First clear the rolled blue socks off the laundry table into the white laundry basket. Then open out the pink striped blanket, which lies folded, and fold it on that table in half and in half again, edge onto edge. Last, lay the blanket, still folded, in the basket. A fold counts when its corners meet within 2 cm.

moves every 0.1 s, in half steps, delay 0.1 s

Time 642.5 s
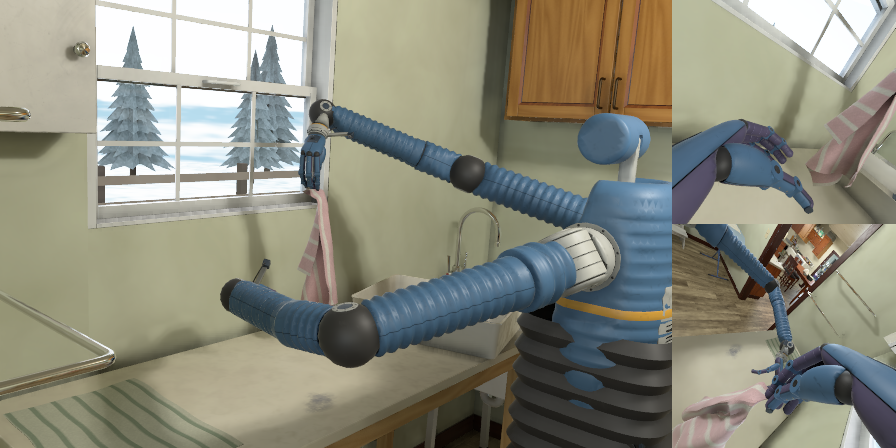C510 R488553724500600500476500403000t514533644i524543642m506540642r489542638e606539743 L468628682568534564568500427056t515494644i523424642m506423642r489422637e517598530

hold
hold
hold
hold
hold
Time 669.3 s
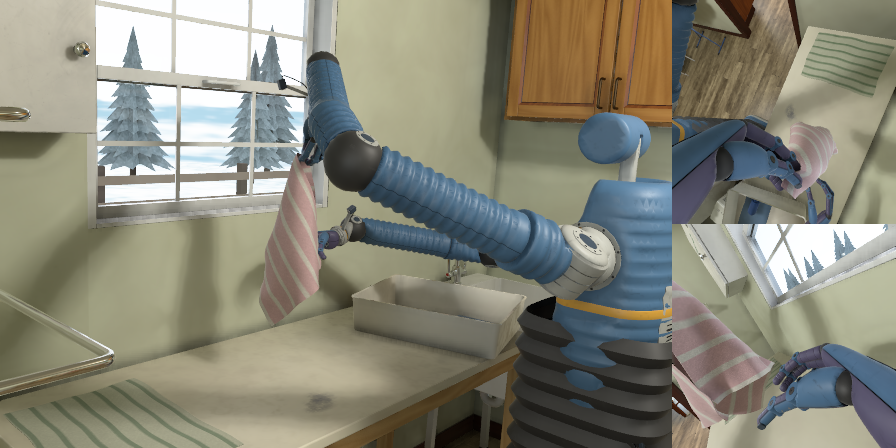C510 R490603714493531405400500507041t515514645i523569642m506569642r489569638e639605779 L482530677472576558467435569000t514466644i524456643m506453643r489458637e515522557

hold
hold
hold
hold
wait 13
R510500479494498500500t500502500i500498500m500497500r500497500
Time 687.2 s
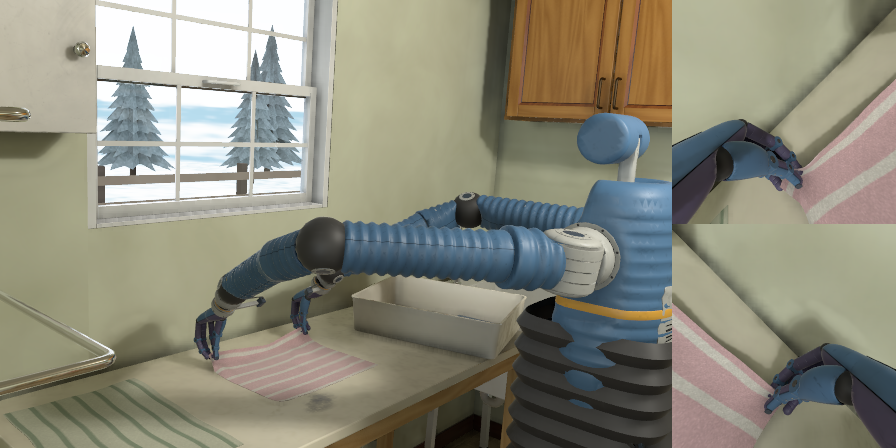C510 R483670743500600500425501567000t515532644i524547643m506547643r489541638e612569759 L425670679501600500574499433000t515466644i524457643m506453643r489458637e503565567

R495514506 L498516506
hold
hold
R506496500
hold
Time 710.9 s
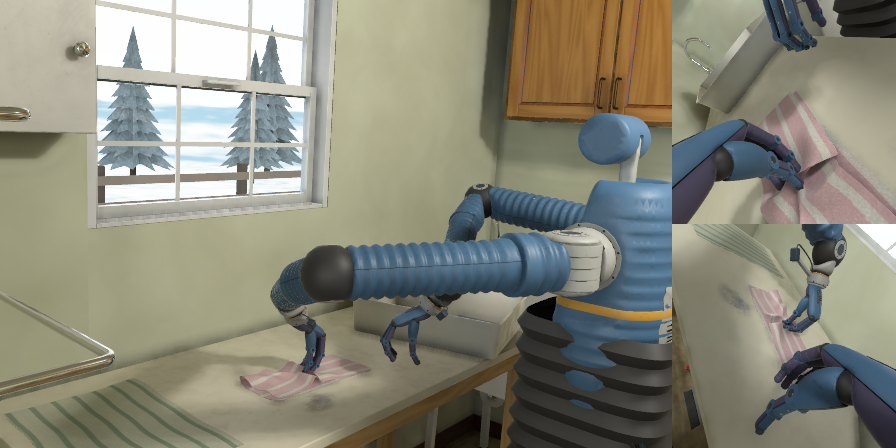C510 R557662670500600500403500524051t515508644i523574642m506574642r489575638e624562772 L491674674495600494435492424000t515469644i523454642m507455643r489458637e506576552

L501452498508500494500
L503458497507500492500
L501462498505500494500
L501476498
hold
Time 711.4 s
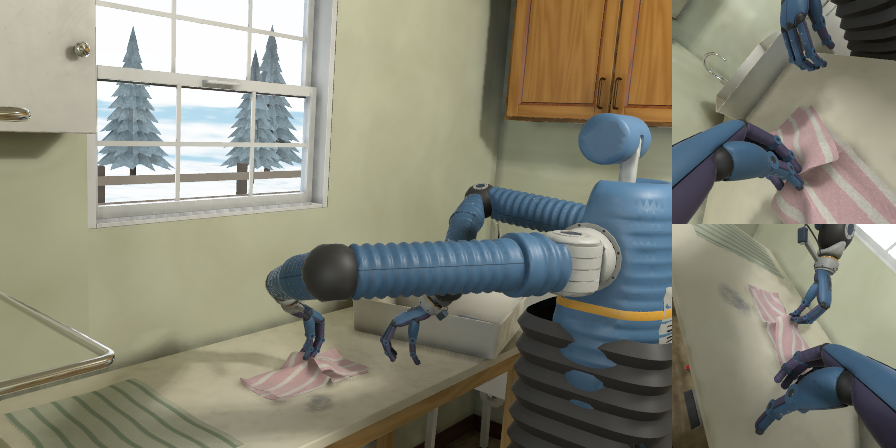C510 R557662670500600500403500524051t515508644i523574642m506574642r489575638e624562772 L491664674500600500435500424000t515469644i523454642m507455643r489458637e507575547

hold
hold
L503506503499500502500
L504516501496500505500
L504522501495500506500
L504520501496500505500
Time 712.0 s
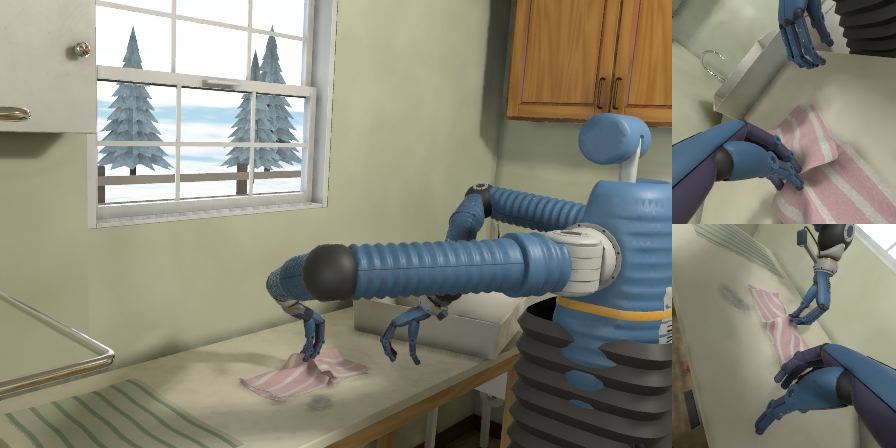C510 R557662670500600500403500524051t515508644i523574642m506574642r489575638e624562772 L491666674499600498435498424000t515469644i523454642m507455643r489458637e507575548

L504520501496500505500e494500519
L503520500495500506500
L504520501493500505500
L503518503495500503500
L503510503
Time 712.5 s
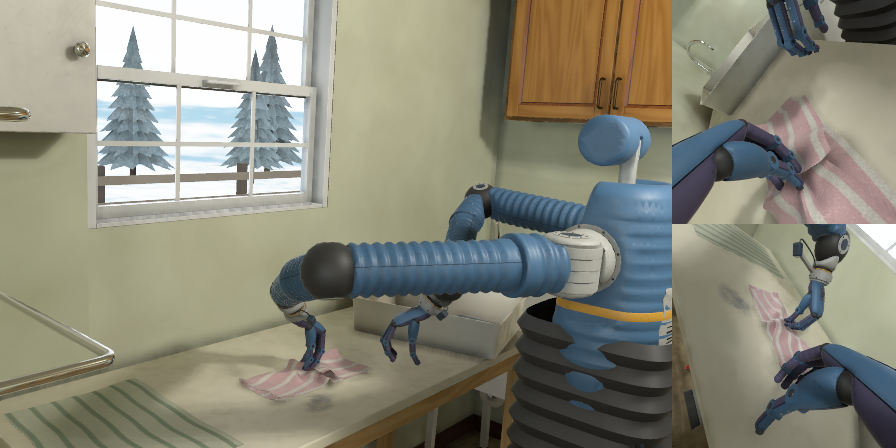C510 R557662670500600500403500524051t515508644i523574642m506574642r489575638e624563772 L492673674495600493435492424000t515469644i523454642m507455643r489458637e506575551

L503502500
hold
hold
hold
Rt500502500i500499500m500499500r500499500 L503494500t501483498i498507496m499505496r500497500
Rt500503500i500498500 Lt500498501i500494499m499492499r500486501
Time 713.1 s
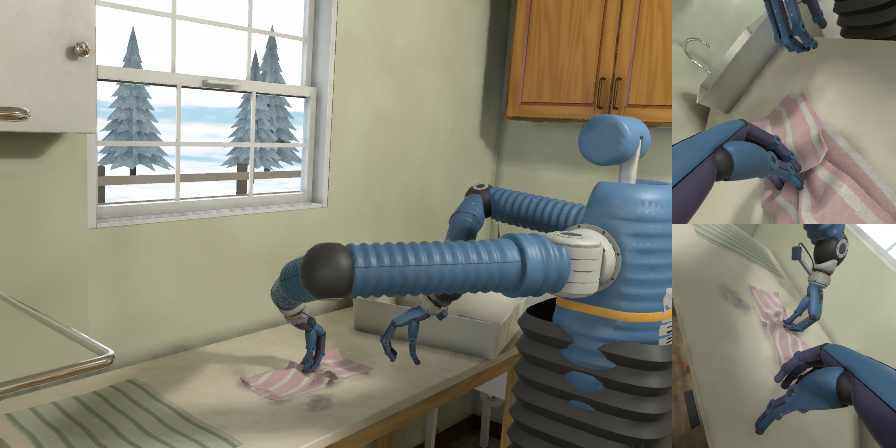C510 R557662670500600500403500524051t515508644i523574642m506574642r489575638e624563772 L491674674494600493435491424000t515469644i523454642m507455643r489458637e506575552

Rt500500499i500499500 L503494500t500515501i501479500m499479500r500472502
Rt500501500i500499500m500499500 L503494500t500522500i500481499m499474500r501479500
Lt500522499i499479500m500481499r501489498
L503490500t500511499i499490500m500491499r500492498
L500472497501492498500t500503500
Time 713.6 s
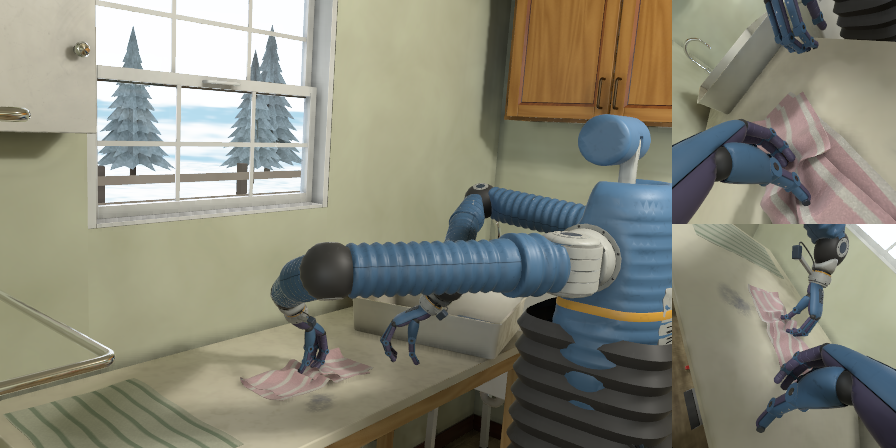C510 R557662670500600500403500524047t515511644i523572642m506572642r489574638e624563772 L491673674494600493435491424044t515488644i523430642m506429642r490433637e506575552

Ri500501500 L495452493504484498500
Rt500499500 L489442485504480498500
L487444478505478497500e511482462
L489462480503474497500e511486469
L489478482501470498500
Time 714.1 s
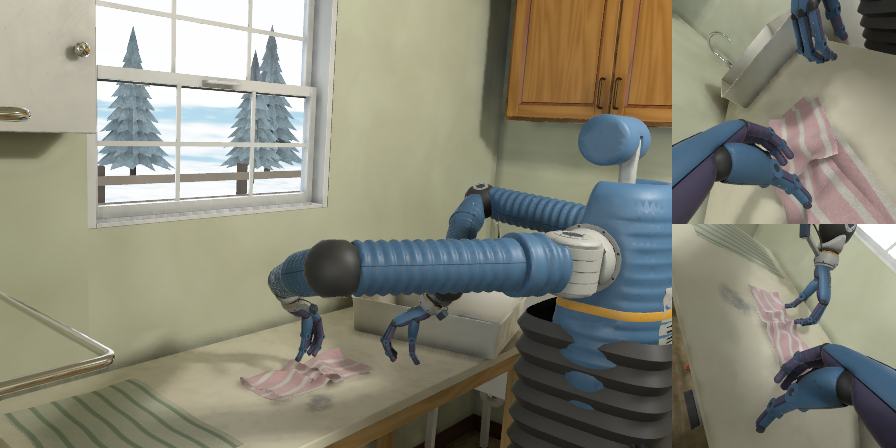C510 R557662670500600500403500524048t515510644i523573642m506572642r489574638e624563772 L489662670497600496448495415047t515490644i523427642m506428642r489426637e508572544

L492490485500466500500
R500500503500502500500 L490494484500464500500
R488496508500508500500 L489494482500462500500
R473494516500514500500e491502492 L487494478502462501500
R455494524498522499500e488502490 L485496474500462503500
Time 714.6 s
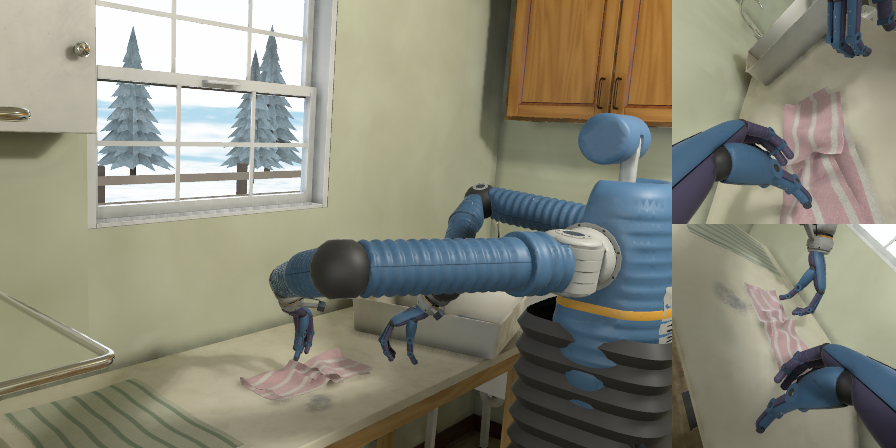C510 R555662671500600500404500528048t515510644i523573642m506572642r489574638e624563772 L485660666500600495478495403047t515490644i523427642m506428642r489426637e511570536

R444494531498526499500e486506488 L485496474499464502500
R441496534498528499500e482512481 L484496476500464500500
R441496534498528499500e482516481 L484496476500462500500
R441496534498528499500e480514480 L485496474500462500500e511500478
R441494534498530499500e477516478 L485496474500462500500e510498482
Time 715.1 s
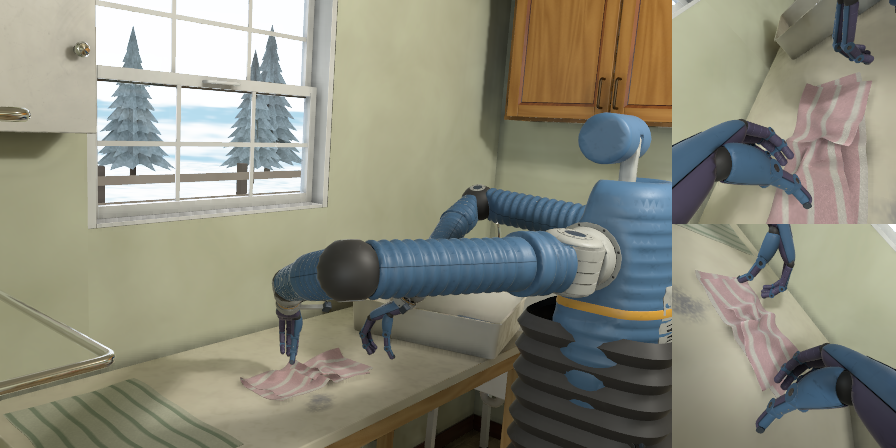C510 R540662679502600498413503550048t515510644i523573642m506572642r489574638e621564769 L480661659501600495512495401047t515490644i523427642m506428642r489426637e515569528

R440488533500530500500e475508473 L484490476500464503500e509490484
R443498532501528498500e474516472 L487498475499464502500e507500485
R444496534501526498500e474516472 L486496477500462500500
R447494531500526500500e475514473 L484496476500462500500
R459494523500520500500 L485496474499462502500
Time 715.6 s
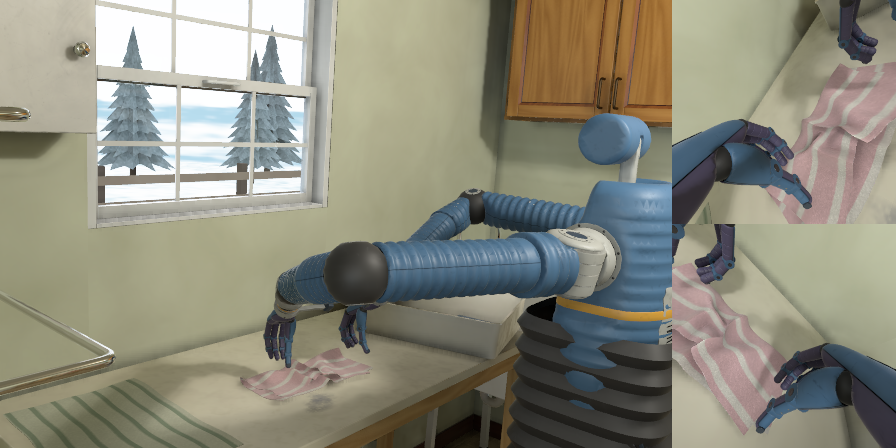C510 R524661688504600497429505570048t515510644i523573642m506572642r489574638e616566764 L476661652503600496545495411047t515490644i523427642m506428642r489426637e518568522

R474494515500514500500 L485496474499462502500
R489494509 L486494477499464502500
L486494477500464500500
L488496477500468500500e503498497
L490498481499472502500
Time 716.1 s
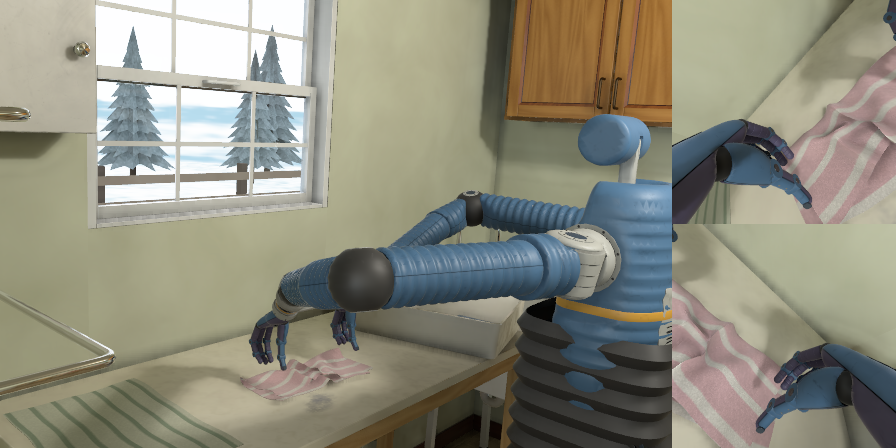C510 R519661691503600496435505576048t515510644i523573642m506572642r489574638e614568762 L471660646504600497572495431047t515490644i523427642m506428642r489426637e520570518

L494496489499482502500
L498498493499490502500
L501496496500496500500
L503496500500498500500
L503494500
